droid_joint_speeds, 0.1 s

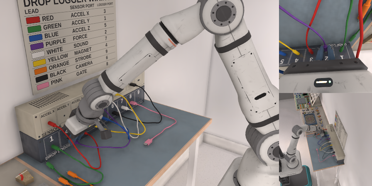R joints -34 23 109 -42 27 68, 586 276 866, 53 0 -85, 0 100 -1, 13. Torso joints 350. Camera -14 752 1340, 54 -75 -39, -81 -58 0

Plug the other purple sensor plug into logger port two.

[0.04, 0.06, -0.09, 0.07, 0.01, -0.10, 1.00, 0.000]
